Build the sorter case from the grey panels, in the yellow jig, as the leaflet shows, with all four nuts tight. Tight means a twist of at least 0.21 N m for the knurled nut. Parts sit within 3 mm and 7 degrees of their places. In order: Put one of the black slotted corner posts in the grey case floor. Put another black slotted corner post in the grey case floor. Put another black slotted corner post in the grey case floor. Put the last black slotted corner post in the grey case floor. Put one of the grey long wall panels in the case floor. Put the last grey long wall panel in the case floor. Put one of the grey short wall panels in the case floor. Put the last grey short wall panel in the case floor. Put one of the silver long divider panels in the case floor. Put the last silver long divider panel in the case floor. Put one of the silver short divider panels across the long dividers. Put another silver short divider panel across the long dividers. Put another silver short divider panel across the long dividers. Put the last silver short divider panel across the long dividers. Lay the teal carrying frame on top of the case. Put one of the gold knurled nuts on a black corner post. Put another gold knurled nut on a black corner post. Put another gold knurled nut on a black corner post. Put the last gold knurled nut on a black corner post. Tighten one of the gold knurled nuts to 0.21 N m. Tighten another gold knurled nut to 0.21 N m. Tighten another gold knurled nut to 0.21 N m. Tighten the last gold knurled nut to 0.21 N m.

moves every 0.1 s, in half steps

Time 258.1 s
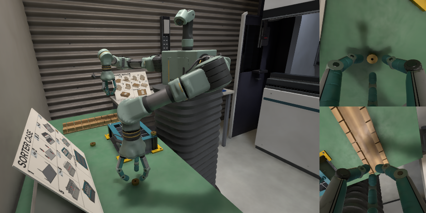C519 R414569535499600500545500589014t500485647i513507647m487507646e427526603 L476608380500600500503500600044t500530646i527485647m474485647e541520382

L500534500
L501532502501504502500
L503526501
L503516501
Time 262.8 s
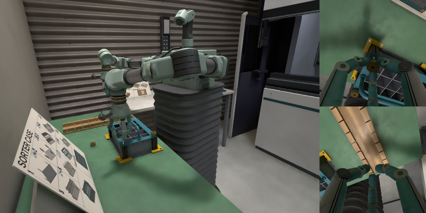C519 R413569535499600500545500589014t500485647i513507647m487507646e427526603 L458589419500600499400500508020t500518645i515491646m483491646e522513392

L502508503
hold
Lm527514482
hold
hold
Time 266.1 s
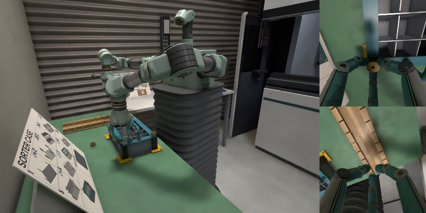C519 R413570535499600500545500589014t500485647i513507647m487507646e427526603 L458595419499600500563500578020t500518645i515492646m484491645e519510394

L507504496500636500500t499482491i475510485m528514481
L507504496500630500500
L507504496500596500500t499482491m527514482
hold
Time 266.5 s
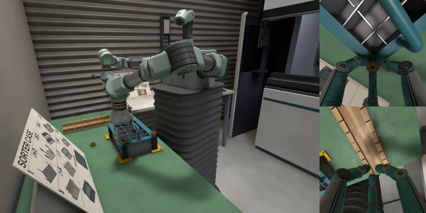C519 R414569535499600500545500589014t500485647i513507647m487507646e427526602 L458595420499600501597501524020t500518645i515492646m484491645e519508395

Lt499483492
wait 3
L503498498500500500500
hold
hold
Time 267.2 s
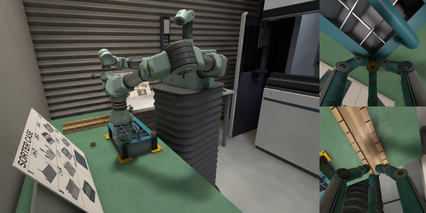C519 R414570535499600500545500589014t500485647i513507647m487507646e427526602 L458595420499600501598500519020t500518645i515492646m484491645e519508395

hold
L503498501
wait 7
Lt499486494i480508489m522512487
Lt500495498i492503497m509505496
Lt500501500i501500500m499500500
Lt500502500i502499500m499499500
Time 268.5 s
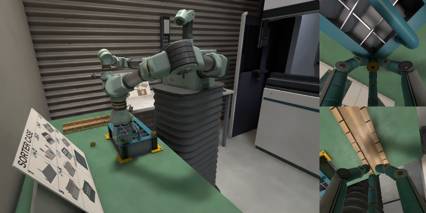C519 R414569535499600500545500589014t500485647i513507647m487507646e427526603 L458595420499600501598500519023t500520646i517491646m482490646e519508395

Lt500503500i502499500m498498500
Lt500504500i503498500m497498500
Lt500505500i506496500m495497500
Lt500504500m497498500
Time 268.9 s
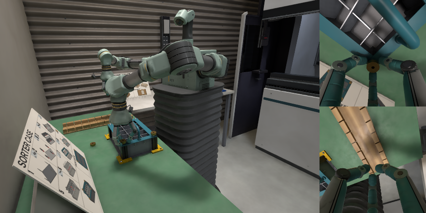C519 R413569535499600500545500589014t500485647i513507647m487507646e427526603 L458595420499600501598500519033t500524646i521489646m478488646e519508395

Lt500503500
Lm499499500
L504496500
L503488498
L506478494
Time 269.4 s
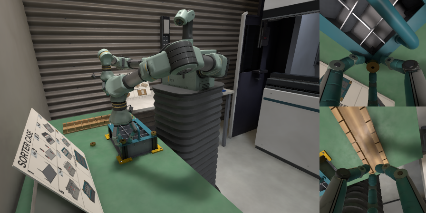C519 R414569535499600500545500589014t500485647i513507647m487507646e427526603 L458595420499600501598500519038t500526646i523487646m477487646e519508395

L511452496498496501500
L523428496498490501500
L553416492500478500500
L586420489500466500500
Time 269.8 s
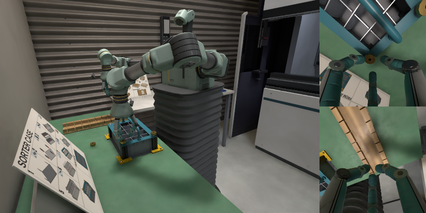C519 R413570535499600500545500589014t500485647i513507647m487507646e427526603 L461586419499600500597501523038t500526646i523487646m477487646e523501394

L613430483499456498500
L623440484499452498500
L625450485501450497500
L624458486502450499500
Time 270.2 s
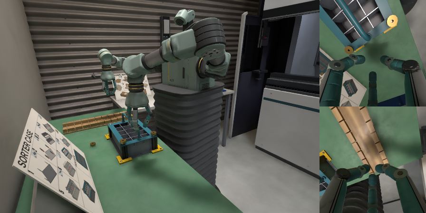C519 R414569535499600500545500589014t500485647i513507647m487507646e427526603 L479576416499600499588501547038t500527646i523487646m477487646e540493388

L613464487502454499500
L600470488499460498500
L580476490499470498500
L562482491499478498500
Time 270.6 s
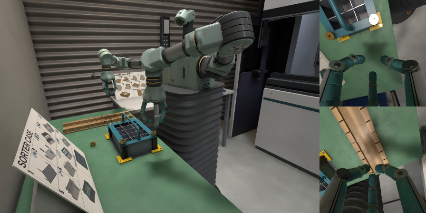C519 R414569535499600500545500589014t500485647i513507647m487507646e427526603 L496571414500600499575501567038t500527646i523487646m477487646e556491384

L538490494
L521494497
L509498499502498499500
hold
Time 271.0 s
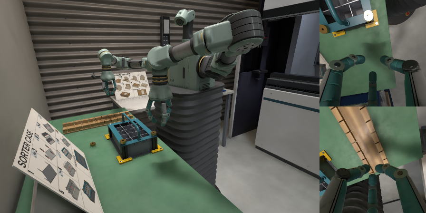C519 R414569535499600500545500589014t500485647i513507647m487507646e427526603 L500569413500600499571501570038t500527646i523487646m477487646e561490383

L503498501
hold
B500500503
B499500512
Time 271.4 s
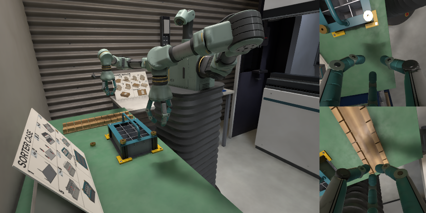C519 R413569535499600500545500589014t500485647i513507647m487507646e427526602 L501569413500600500571500571038t500527646i523487646m477487646e561491383

B498500525
B496499539
B495499552
B495498563
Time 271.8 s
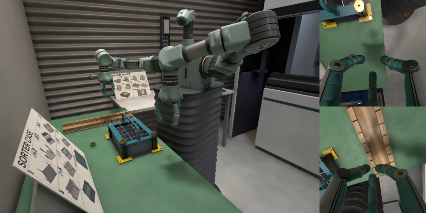C519 R413570521499600500535500594014t500485647i513507647m487507646e419526590 L513569410500600500563500578038t500527646i523487646m477487646e577491387

B495498570
B494498574
B493499575
B493499574
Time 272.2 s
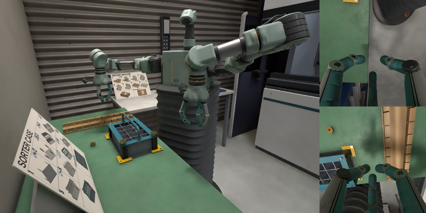C519 R416570495499600500514500599014t500485647i513507647m487507646e407526564 L537570408500600500545500590038t500527646i523487646m477487646e605491399

B494498569
B495498562
B496499552
B497499540
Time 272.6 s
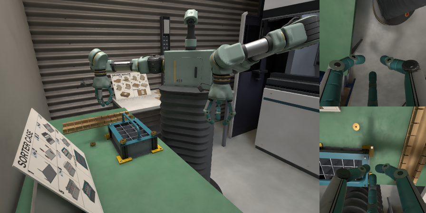C519 R424569474499600500496500600014t500485647i513507647m487507646e402526540 L559569410500600500527500596038t500527646i523487646m477487646e627491414

B498499526
B499500512
hold
hold
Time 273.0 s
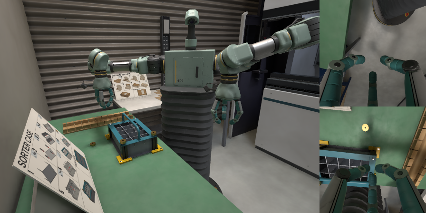C519 R426569468499600500491500600014t500485647i513507647m487507646e401526533 L565569412500600500522500597038t500527646i523487646m477487646e632491418

R479510496500490500500t500497500i503502500m497502500 B500500500
R454522490500480500500t500488500i510506500m490506500
R430538483500468500500t500485500i513507500m487508500
R412546477500460500500m490506500
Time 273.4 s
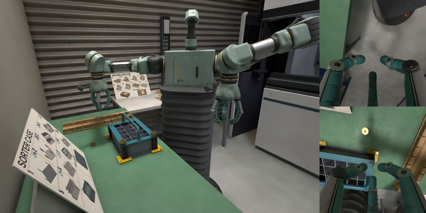C519 R420573467500600500482500598032t500475647i520512647m480511646e402527534 L565569412500600500522500597038t500527646i523487646m477487646e632491418

R399556473500454500500t500495500
R390560470498450501500
R387562469498450501500i501501500
R387560469498448501500
